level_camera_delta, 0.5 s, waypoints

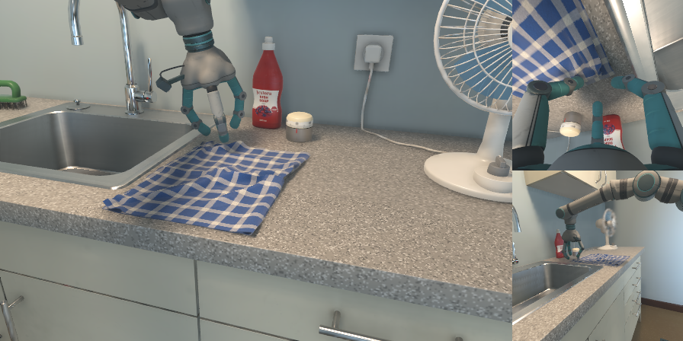R -75 253 853, 20 97 14, -20 -10 97, 56, tips 0 -39 179, 34 19 178, -31 18 179. Camera 1202, 0 39 92, 100 -1 0

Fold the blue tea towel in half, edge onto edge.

R500493500500500500501t500501500i500500501m498502500
